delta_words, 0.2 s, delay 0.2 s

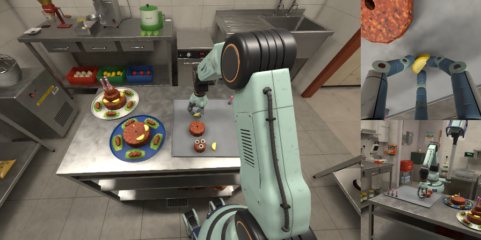R 95 606 530, 0 100 0, -44 0 90, 23, tips 0 -21 147, 15 10 146, -16 11 146. Base. Head -20 52. Camera 1497, 0 78 62, 100 0 0

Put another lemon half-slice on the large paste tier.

R left 65 up 36 near 35 cw 11 close 15t500505498i499497500m502496499 B500500500
